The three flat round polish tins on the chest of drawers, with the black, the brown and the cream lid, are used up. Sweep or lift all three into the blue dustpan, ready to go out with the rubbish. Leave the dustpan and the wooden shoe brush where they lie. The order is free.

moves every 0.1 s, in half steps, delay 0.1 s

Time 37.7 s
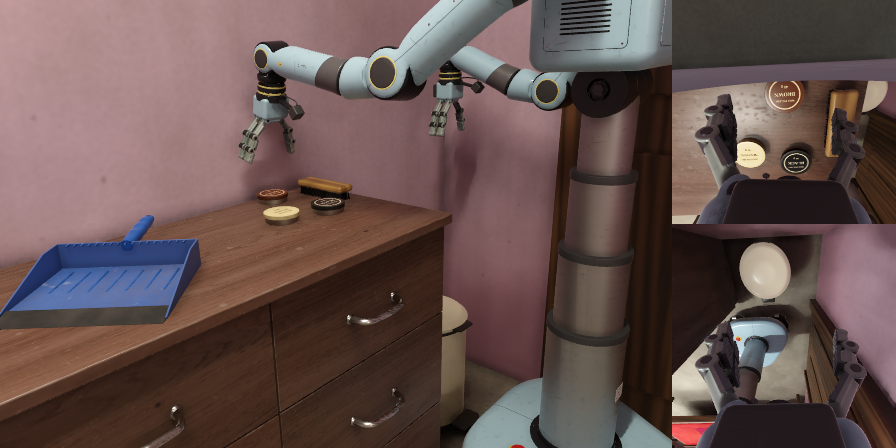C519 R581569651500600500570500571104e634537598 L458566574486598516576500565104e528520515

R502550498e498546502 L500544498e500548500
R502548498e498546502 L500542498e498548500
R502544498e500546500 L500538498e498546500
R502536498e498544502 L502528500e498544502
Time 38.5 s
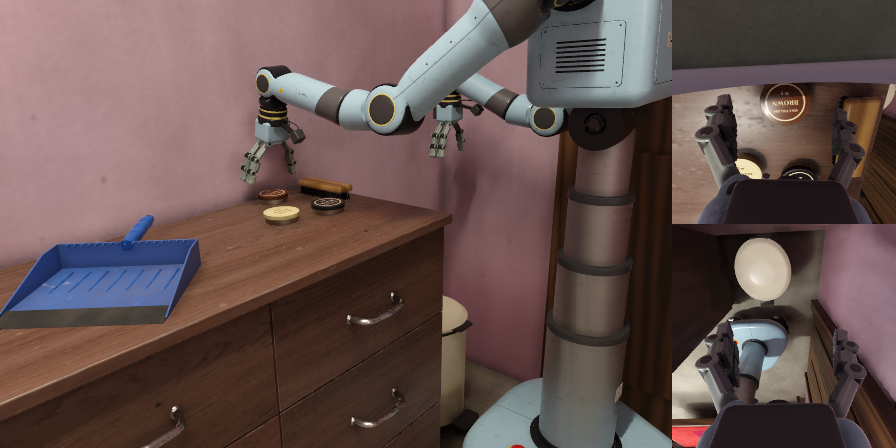C519 R581582651501600499570500571104e634550598 L458577574486598516576500565104e527533515

hold
R500500500
hold
L500506500
L498522502
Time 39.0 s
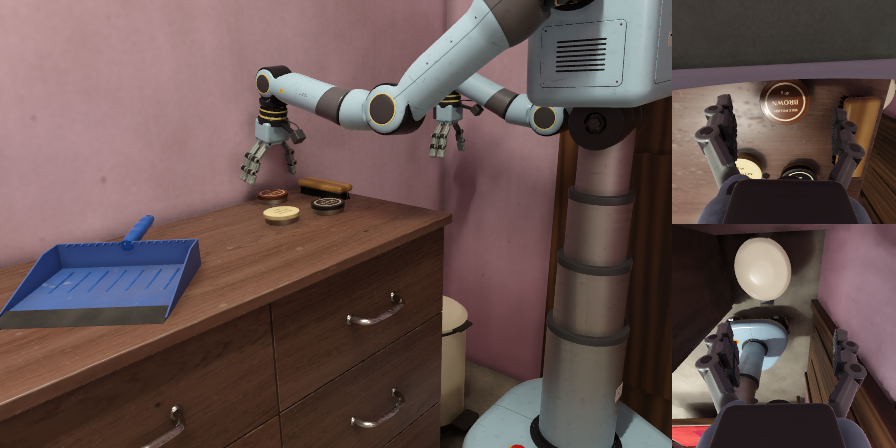C519 R581582650501600499570500571104e634550598 L458577574486598516576500565104e527533515

L498536502
L500542500
L500538500
L500528500
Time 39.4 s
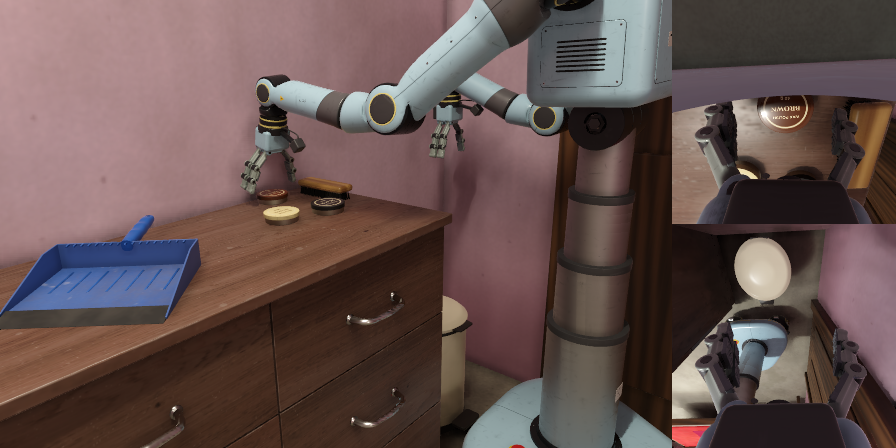C519 R581582651501600499570500571104e634550598 L458584574487598516576500565104e528534515

L502520500500500500463
L502512500
L502508500
hold
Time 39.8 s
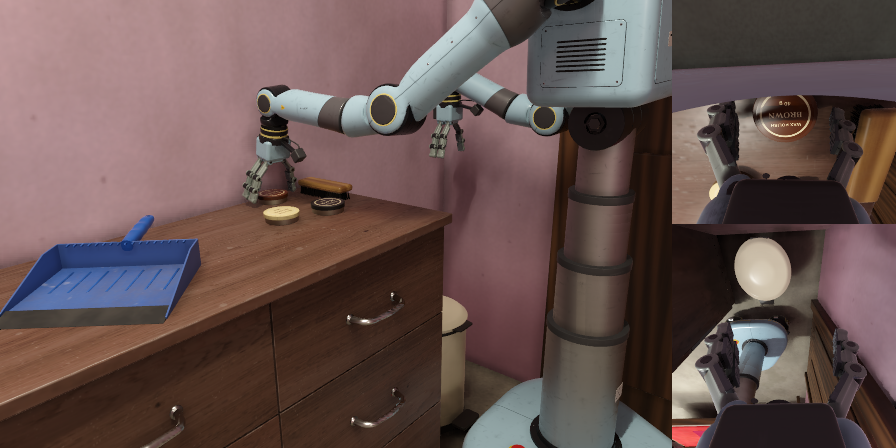C519 R581582650501600499570500571104e634550598 L458588574487598516576500565089e528534516

hold
hold
hold
L500500498500500500493
